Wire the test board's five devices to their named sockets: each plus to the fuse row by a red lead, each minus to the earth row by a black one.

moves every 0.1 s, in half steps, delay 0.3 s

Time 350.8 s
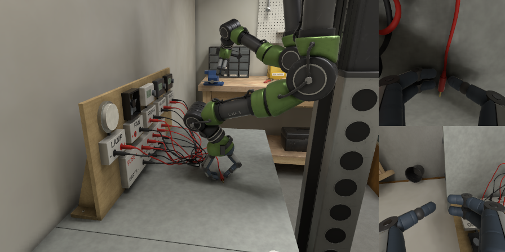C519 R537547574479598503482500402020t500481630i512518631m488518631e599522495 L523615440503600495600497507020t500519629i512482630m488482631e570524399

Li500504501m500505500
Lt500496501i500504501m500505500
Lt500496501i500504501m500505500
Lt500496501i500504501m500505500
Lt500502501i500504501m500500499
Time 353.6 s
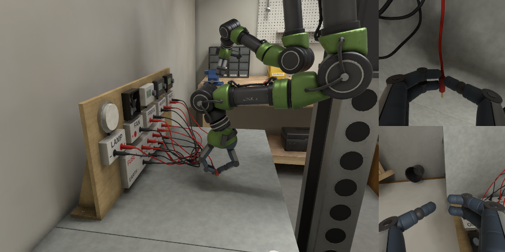C519 R537547574479598503482500402020t500481630i512518631m488518631e599522495 L515599421478597487597522493004t500512627i512490629m488490630e585521393

L463454448487514517500
L463456448487512517500
L467460453490510514500
L472466459
L477474468
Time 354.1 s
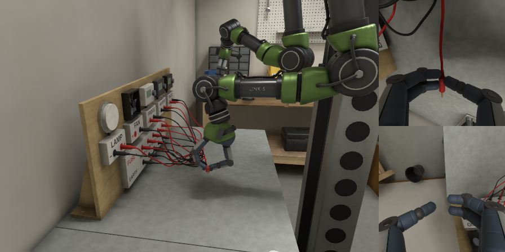C519 R537547574479598503482500402020t500481630i512518631m488518631e599522495 L507590410464591481593533482004t500512627i512490629m488490630e590520393

L483482477498500502500
L489488486
hold
hold
hold
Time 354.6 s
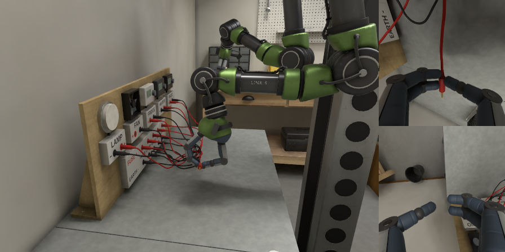C519 R537547574479598503482500402020t500481630i512518631m488518631e599522495 L502585404460589480591536478004t500512627i512490629m488490630e591520396

hold
L498494509501504504500
L495488517501508506500
L490482524503520504500
L489478527504532501500
L486474531506546497500
